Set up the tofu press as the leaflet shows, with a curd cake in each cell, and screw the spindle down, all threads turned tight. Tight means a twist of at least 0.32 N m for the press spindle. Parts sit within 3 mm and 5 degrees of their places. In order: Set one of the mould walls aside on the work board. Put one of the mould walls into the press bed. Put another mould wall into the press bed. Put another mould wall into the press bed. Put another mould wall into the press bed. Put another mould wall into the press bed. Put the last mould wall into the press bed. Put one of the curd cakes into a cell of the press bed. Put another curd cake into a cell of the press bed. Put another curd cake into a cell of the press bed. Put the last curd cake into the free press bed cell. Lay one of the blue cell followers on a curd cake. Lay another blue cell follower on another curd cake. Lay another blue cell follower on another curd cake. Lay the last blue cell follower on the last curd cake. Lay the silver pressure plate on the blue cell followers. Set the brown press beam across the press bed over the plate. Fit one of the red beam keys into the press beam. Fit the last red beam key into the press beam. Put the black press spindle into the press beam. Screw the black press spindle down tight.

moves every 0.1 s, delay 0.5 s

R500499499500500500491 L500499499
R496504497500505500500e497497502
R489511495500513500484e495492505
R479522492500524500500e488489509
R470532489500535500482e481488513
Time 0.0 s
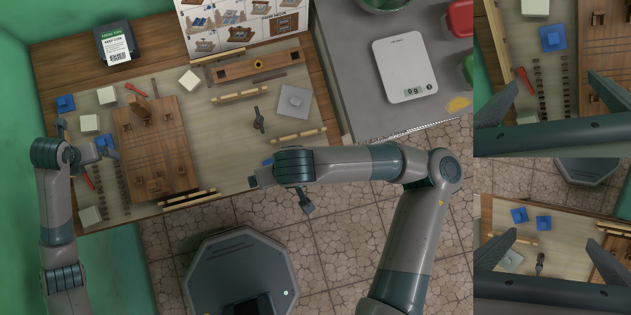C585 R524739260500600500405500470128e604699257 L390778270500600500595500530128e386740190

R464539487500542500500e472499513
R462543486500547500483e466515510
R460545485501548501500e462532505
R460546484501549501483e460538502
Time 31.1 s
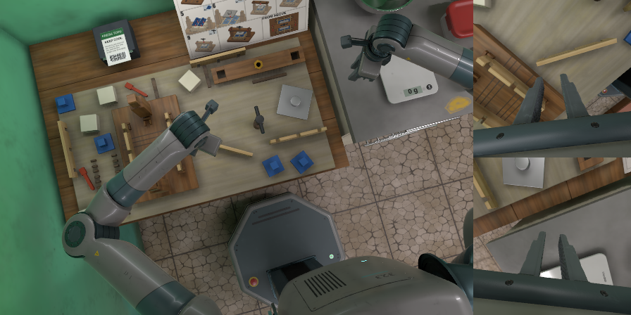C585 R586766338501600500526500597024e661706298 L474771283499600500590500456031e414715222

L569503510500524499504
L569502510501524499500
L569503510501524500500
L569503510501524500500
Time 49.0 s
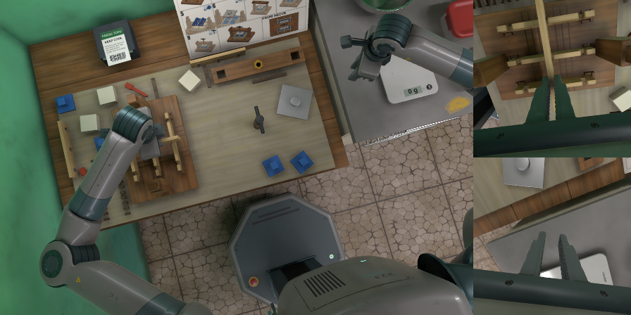C585 R585766338500600500526500597024e661706298 L439772286500600500475500597009e405710208

L502499499
hold
L502499499
hold
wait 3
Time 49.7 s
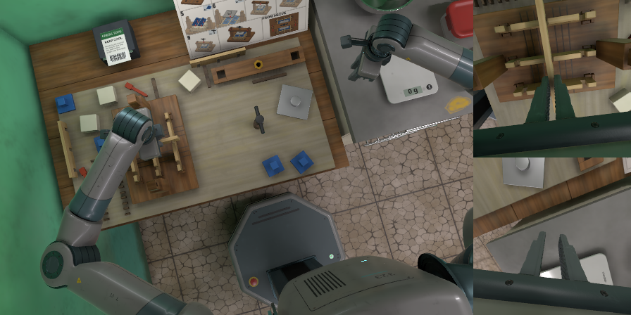C585 R586766338500600500526500597024e661706298 L439773286501600501475500597009e405710207

L500500499
L500501499
L500503499
L500504499
L500505499
L500506499
L501506499
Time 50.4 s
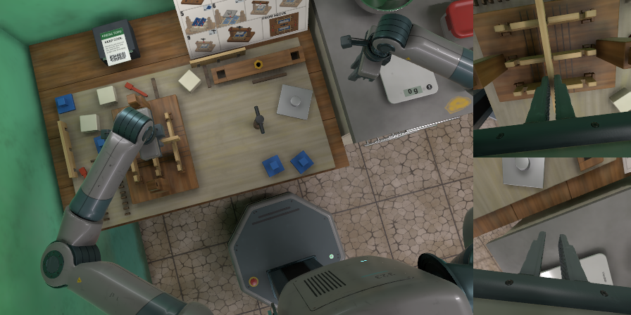C585 R586766338500600500526500597024e661706298 L439773286501600500475500597009e405710207

L501506499
L501505499
L500506499
L500506499
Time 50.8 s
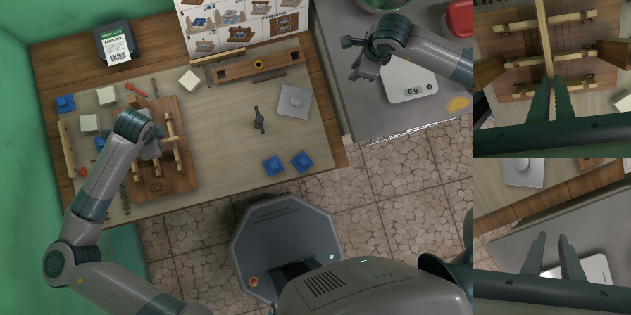C585 R586766338500600500526500597024e661706298 L439775286501600500475500597009e405711207

L500506499
L501505499
L501505499
L501505499e502500505
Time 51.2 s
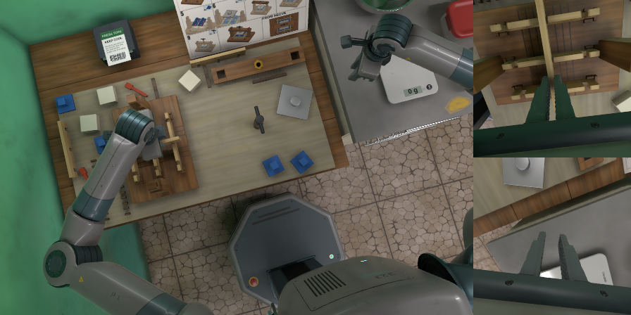C585 R586766338500600500526500597024e661706298 L439777286501600500475500597009e405712207

L500506499
L500506499
L500506499
L501506499
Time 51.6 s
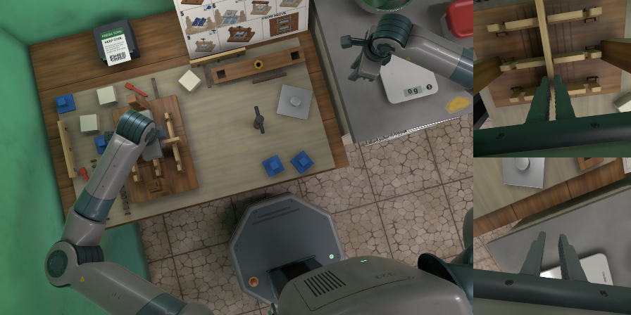C585 R586766338500600500526500597024e661706298 L439779286501600500475500597009e406713207

L501505499
L501506499
L500505499
L500506499
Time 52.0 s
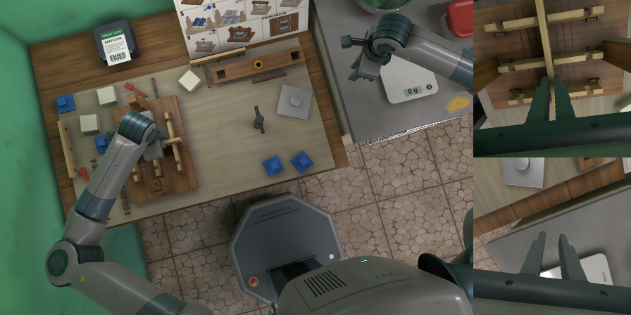C585 R586766338500600500526500597024e661706298 L439782286501600500475500597009e406713207

L500504499
hold
hold
hold
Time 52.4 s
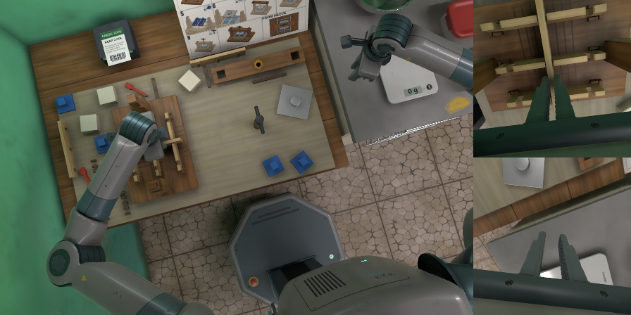C585 R586766338500600500526500597024e661706298 L439784286501600500475500597009e406714207

L501500499500501500514
L501500499500501500513
hold
hold
R500494499 L501493500
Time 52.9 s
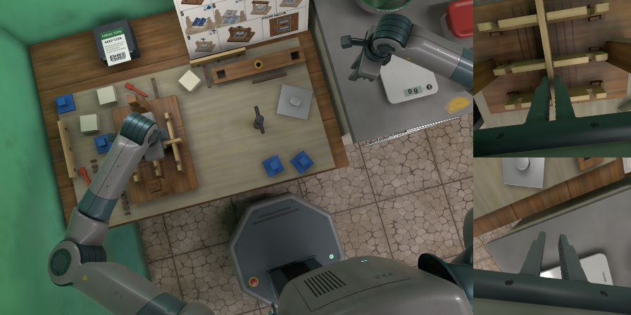C585 R586766338500600500526500597024e661706298 L439785286500600500475500597009e406715207

R500485499 L502482502
R498472498 L506470509
R496459497 L512461520
R491449496e492472513 L520458532
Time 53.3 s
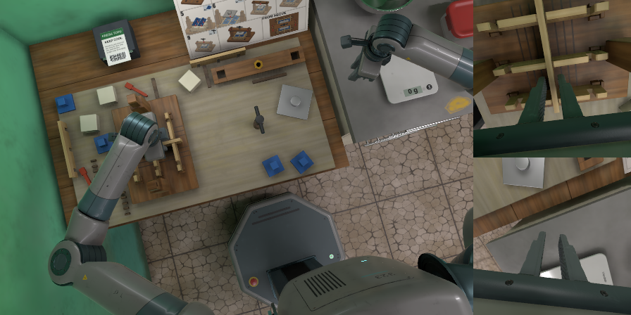C585 R586766338500600500526500597024e661706298 L439786286500600500476500597022e407715207

R485445495e489459517 L524458541
R480447493e486450519 L528460546
R477451492e482453518 L529461548
R478460491e483463514 L529461547500500501505
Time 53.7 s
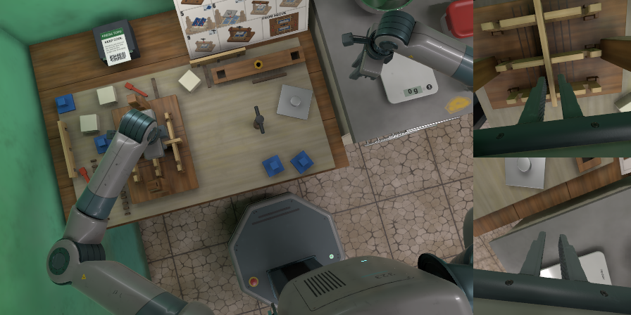C585 R585760337500600500526500597024e661704299 L440780288500600501476499597022e406714208

R481470492e485477510 L528461547
R487481494 L528462546500500501497e530471552
L527464544e528466547
L523468538e526468540
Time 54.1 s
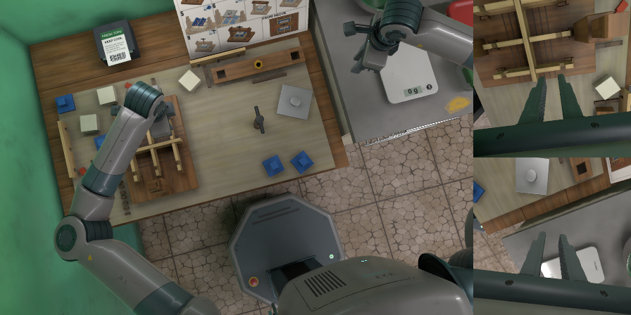C585 R580743336500600501525499597024e658693304 L448766301501600500476500597022e411710222

L518475529e522478529
L512484518
L505491508
L501496502
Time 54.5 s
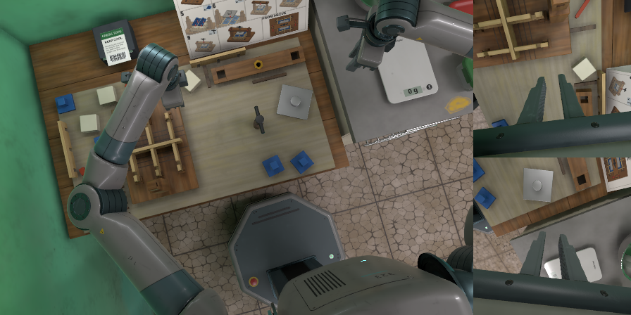C585 R574734334501600500526499597024e653683308 L457754317500600499476501597024e421704239

hold
hold
hold
hold
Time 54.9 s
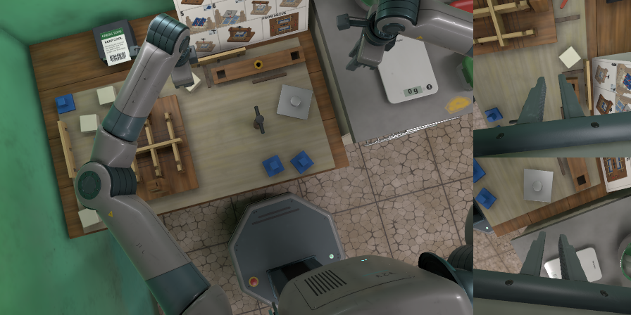C585 R574733334500600500526500597024e653682308 L463746327500600499476501597024e428695250

hold
hold
L499499498
hold
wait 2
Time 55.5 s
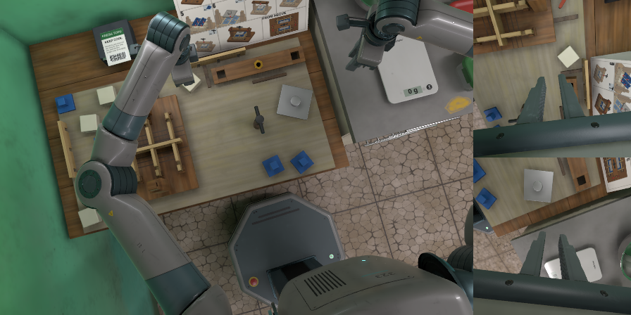C585 R574733334500600500526500597024e653682308 L463746328500600500476500597024e429695251

hold
R500502498e498504501 L500502498e502504502
R500508498e498510501 L500508498e502509502
R500516498e498518501 L500516499e502517502
R500523499e498525501 L500524499e502524502
R500530499e498531500 L500531499e502530501
R500533499e499532500 L500533499e502532501
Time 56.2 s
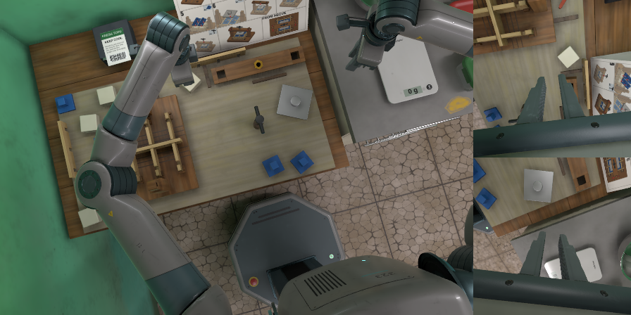C585 R574733334500600500526500597024e653682308 L463746328500600500476500597024e429695251

R500532499e499532500 L500532499e502532501
R500531499e498531500 L500530499e502531501
R500528499e498531500 L500528498e502530502
R500529499e498531501 L500529498e502530502
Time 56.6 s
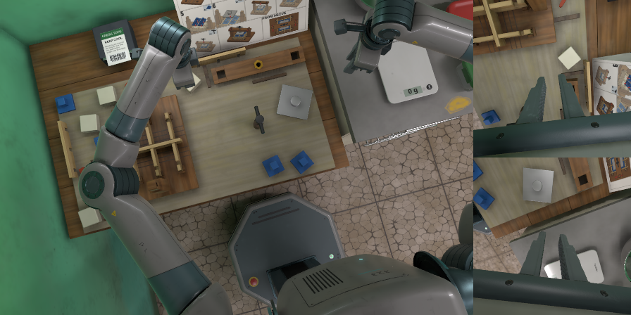C585 R574739334500600500526500597024e653687308 L463752327500600500476500597024e429699251

R500529499e498531501 L500529499e502530502
R500529499e498530501 L500529499e502530502
R500527499e498530501 L500527499e502529502
R500527499e498530501 L500527499e502530502
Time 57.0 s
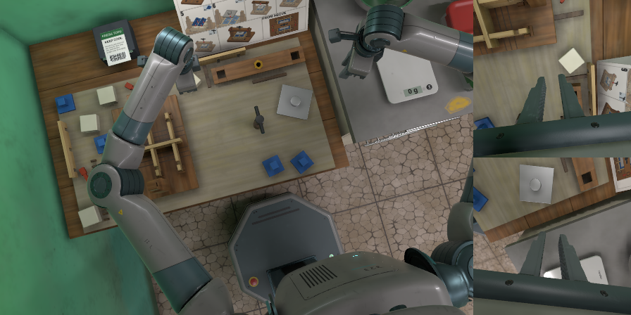C585 R574750334500600500526500597024e653697308 L463763328500600500476500597024e429710251

R500527498e498530501 L500527499e502529502
R500525498e498529501 L500525499e502528502
R500519499e498524501 L500519499e502523502
R500510499 L500511499
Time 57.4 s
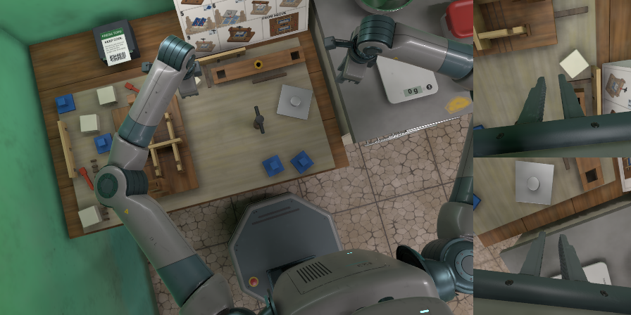C585 R574761334500600500526500597024e653707308 L463773328500600500476500597024e429720251

hold
hold
hold
hold
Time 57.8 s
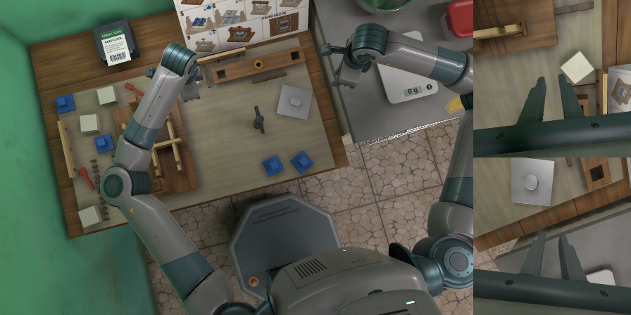C585 R574770334500600500526500597024e653717308 L463782328500600500476500597024e429729251

hold
L507499508
L515498519500499500500
L526498534
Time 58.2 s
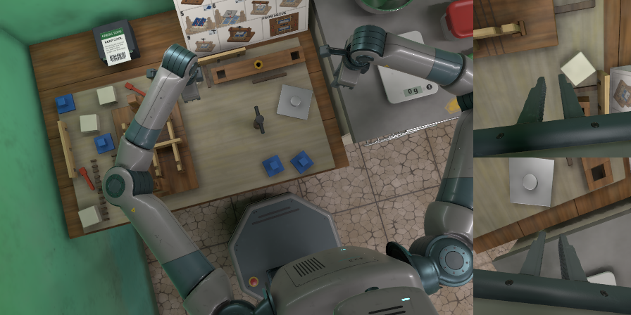C585 R574771334500600500526500597024e653720308 L463784328500600500476500597024e429733251

L533498545
L538497552
L539497554501500500500
L537497551
L534497547
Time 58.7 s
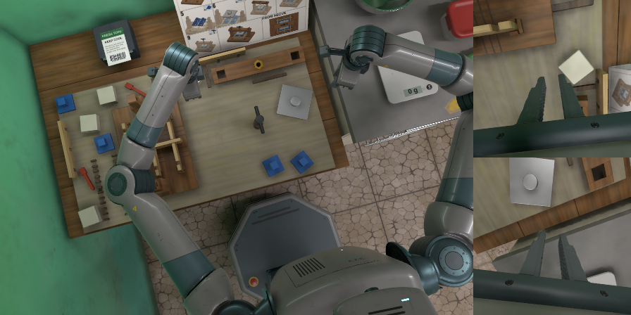C585 R574771334500600500526500597024e653720308 L464784330500600500475500597024e431732253

L527497539
L521497530
L512498518
L506498508
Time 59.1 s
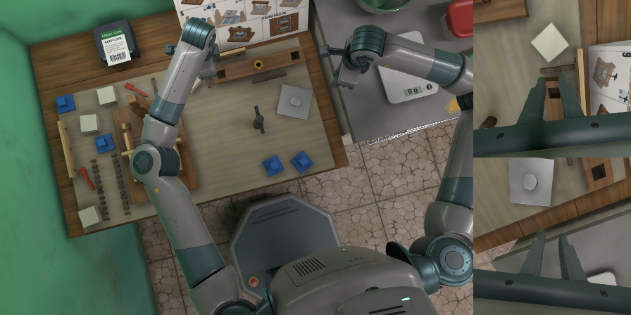C585 R574772334500600500526500597024e653720308 L474784344500600499475501597024e449728266

hold
L499499498
hold
hold
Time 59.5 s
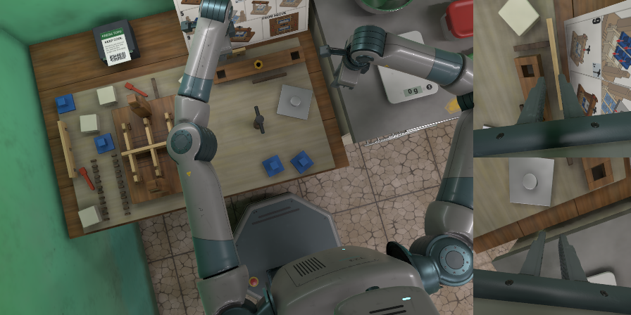C585 R574772334500600500526500597024e653720308 L486783361501600499475501597024e473720277

hold
hold
L499499495
L499499494
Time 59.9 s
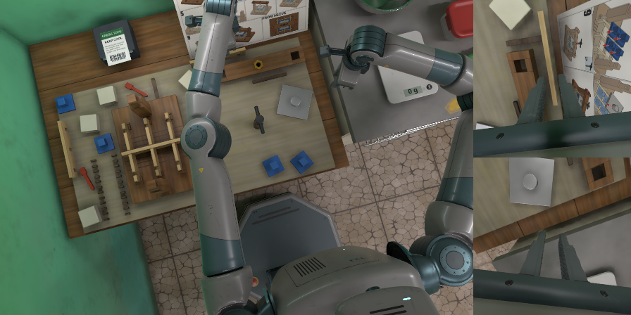C585 R574771334500600500526500597024e653720308 L488783363500600500475500597024e479718278

hold
hold
hold
hold
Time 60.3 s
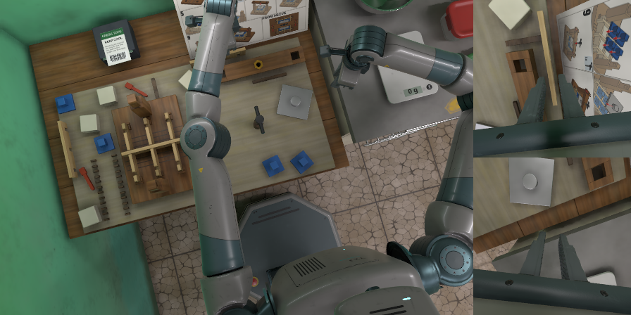C585 R574772334500600500526500597024e653720308 L488783364500600500475500597024e479718278

L500510497500499500500
L500521496
L500527496
L500524496
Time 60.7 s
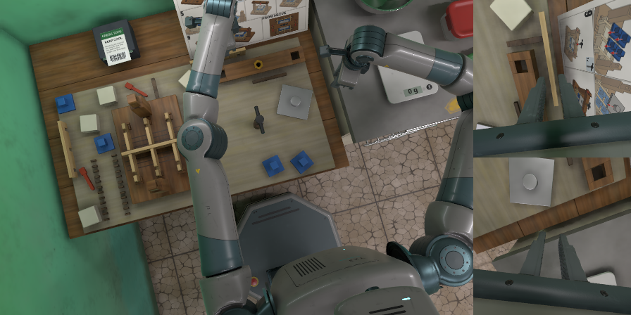C585 R574771334500600500526500597024e653720308 L488783363500600500475500597024e477719278

R499499499 L500514497
hold
L499500497
L499499497501500500476
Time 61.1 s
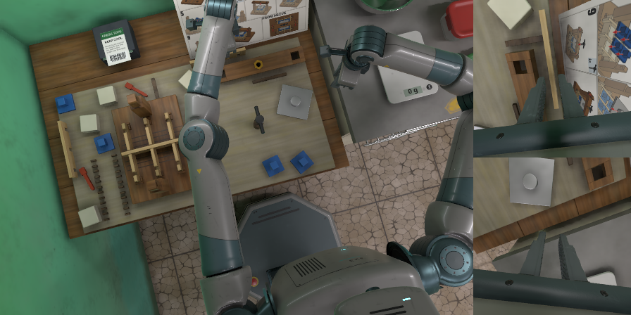C585 R574771334500600500526500597024e653720308 L488787363500600500474500597024e478720278

hold
hold
hold
hold
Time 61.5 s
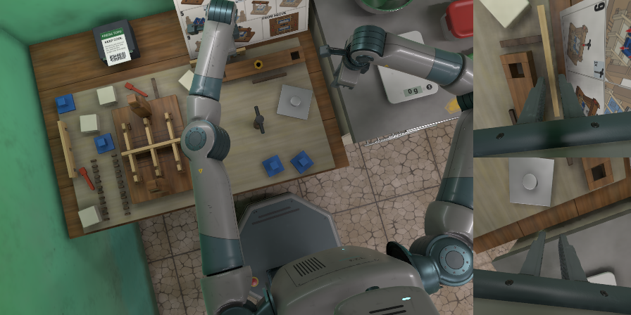C585 R574772334500600500526500597024e653720308 L488792363500600500474500597024e479724277

hold
L499487496
L499474493
L496459485500500499500e472487494
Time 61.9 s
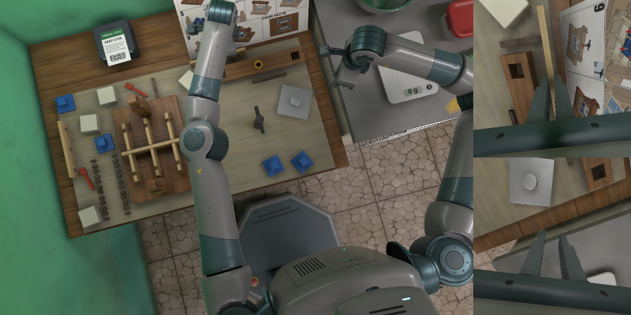C585 R574772334500600500526500597024e653720308 L488793363500600500474500597009e478724277

L493452474
L487457461
L485466451
L481477442e439509472
L479484436e435503465
L475489433e433492460
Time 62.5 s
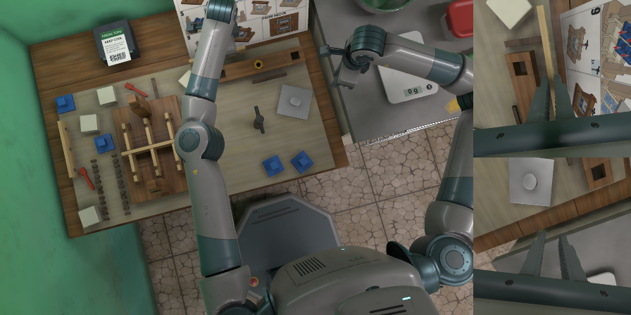C585 R574772334500600500526500597024e653720308 L488786362500600501474499597009e473723276

L469491433e437487459
L462491436498501499500e439481454
L455492441e446486454
L448491449e452488454
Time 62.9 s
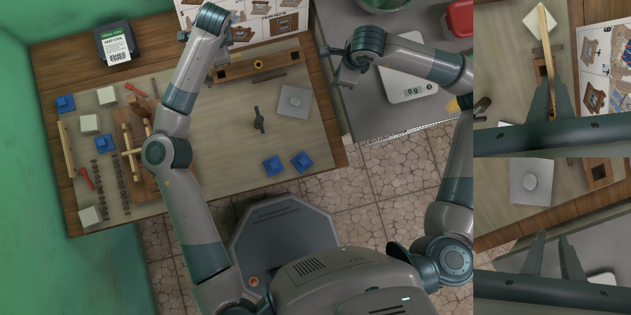C585 R574772334500600500526500597024e653720308 L483774348500600502474498597009e452723269

L443492456e458495454
L438492463e464495457
R500499499 L435491468e468494458
L436495471
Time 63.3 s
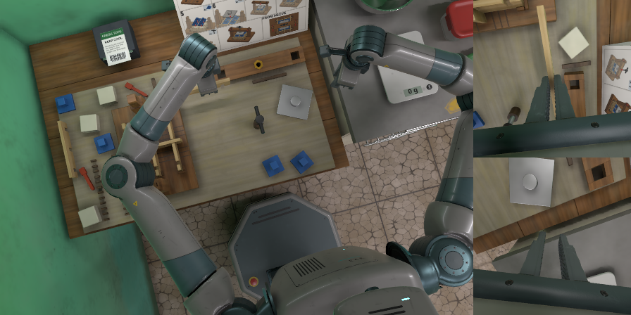C585 R574772334500600500526500597024e653720308 L474771327500600502474498597009e430720255

L439501474
L452510479
L469517487
L486517493
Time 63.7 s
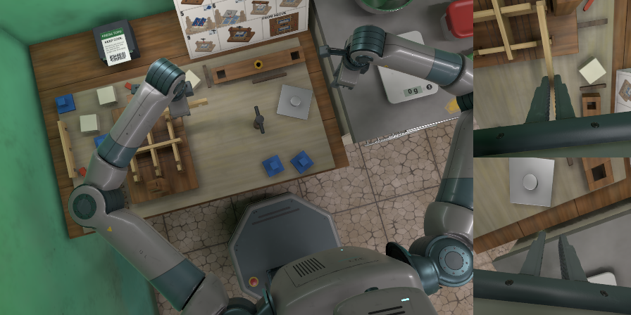C585 R574772334500600500526500597024e653720308 L456768312501600501475499597009e414717238

L496511498
L500504499
hold
hold
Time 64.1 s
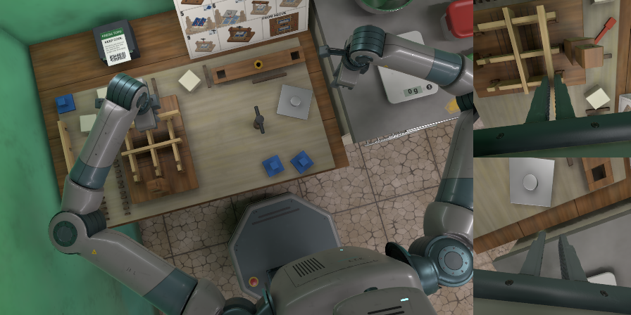C585 R574771334500600500526500597024e653721308 L435768303501600500475500597009e405717224

hold
hold
hold
L501499500
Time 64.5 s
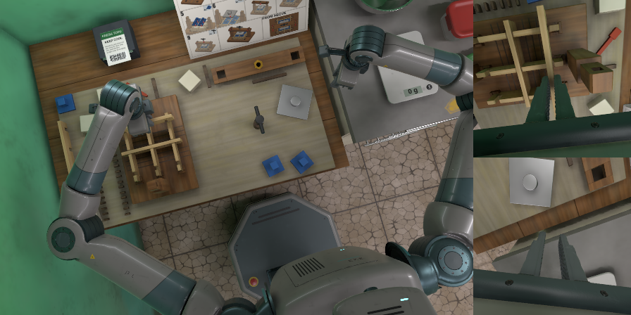C585 R574772334500600500526500597024e653721308 L431773302501600500475500597009e403719222

L501499501
hold
L501498501
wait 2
L501499499
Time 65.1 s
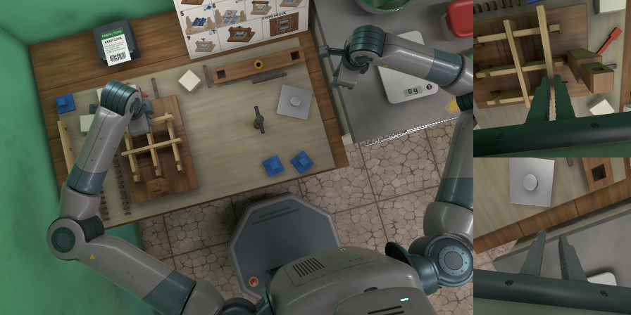C585 R574772334500600500526500597024e653721308 L431773302501600500475500597009e403719222

hold
hold
L502500498
L502501498
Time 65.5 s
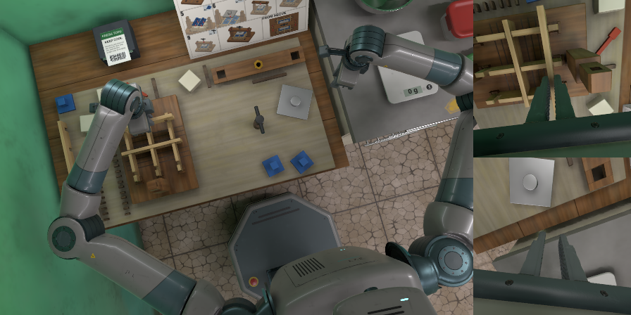C585 R574772334500600500526500597024e653721308 L431773302501600500475500597009e404719222

L502503498
L501505499
L501506499
L501506499
L501506499
L501506499
L500506499
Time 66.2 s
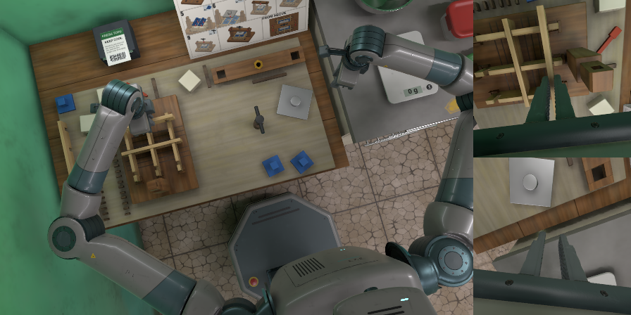C585 R574772334500600500526500597024e653721308 L432773302501600500475500597009e404719222

L500506499
L500506499
L501506499
L501506499
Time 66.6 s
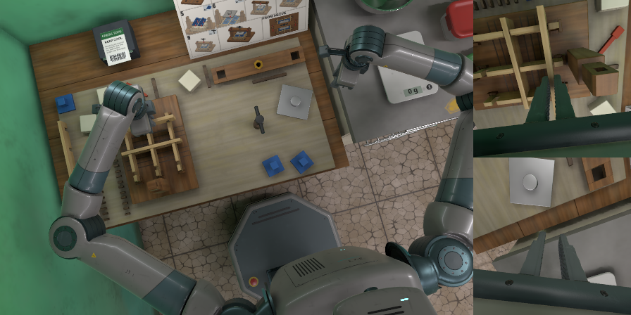C585 R574772334500600500526500597024e653721308 L432776302501600500475500597009e404720222

L501506499
L501506499
L501507499
L500507499
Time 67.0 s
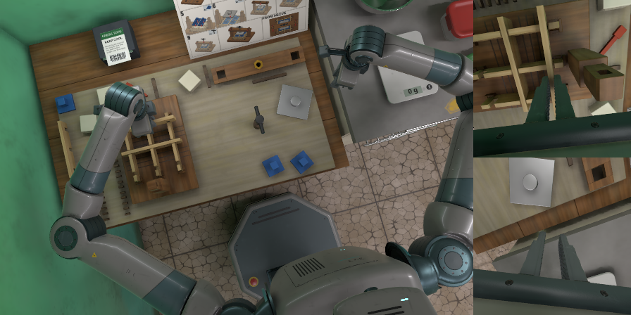C585 R574772334500600500526500597024e653721308 L432778302501600500475500597009e404721222

L500506499
L501506499
L501506499
L501506499
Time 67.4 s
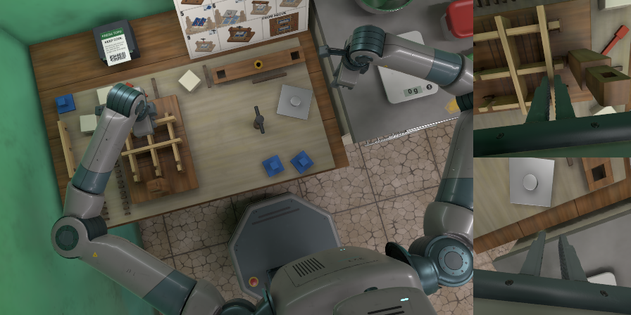C585 R574772334500600500526500597024e653721308 L432781302501600500475500597009e404723222

L500504499
L500502499
hold
hold
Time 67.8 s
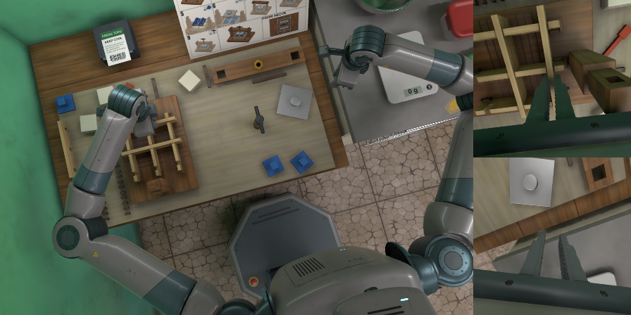C585 R574772334500600500526500597024e653721308 L432783302501600500475500597009e404724221

L501500499500500499515
L501500499500500499513
hold
hold
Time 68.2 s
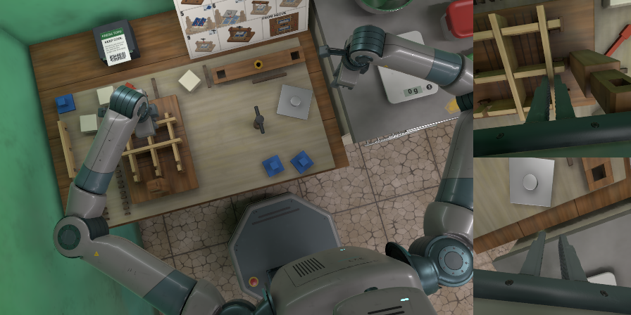C585 R574772334500600500526500597024e653721308 L432785302500600500475500597009e404725221

L500493499500501500500
L499483499
L490473496500507500500
L477468490500515500500e493482490
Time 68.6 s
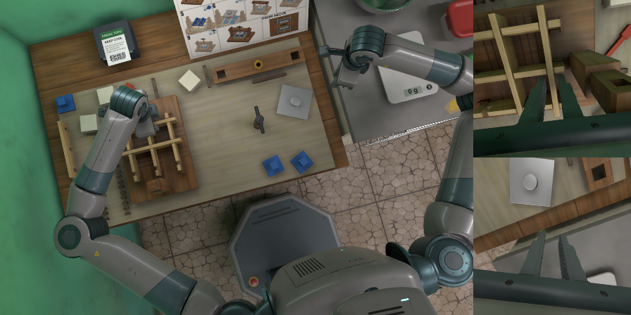C585 R574772334500600500526500597024e653721308 L432785302501600500475500597024e404725222

L462473483500524500503e489482481
L450485479501531500500
L443498476500536500500
L440506476500538500500
